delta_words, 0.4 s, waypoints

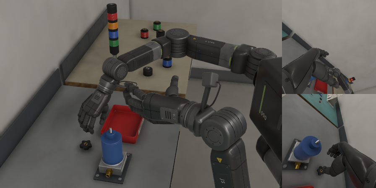R -171 779 932, -15 99 8, -55 -2 -83, 45, tips 15 17 124, 21 76 125, 4 76 125, -12 77 122, -27 80 109. L 22 433 676, -17 6 98, 98 -8 17, 96, tips 15 12 123, 21 -106 124, 4 -106 125, -13 -107 122, -28 -104 102. Camera 1775, -1 57 82, 100 1 0

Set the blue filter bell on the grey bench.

R right 63 up 73 near 54 tipaway 4 ccw 15 tipleft 6 open 1t500500500i500501500m501501500r500500500l500501500 L right 0 tipaway 0
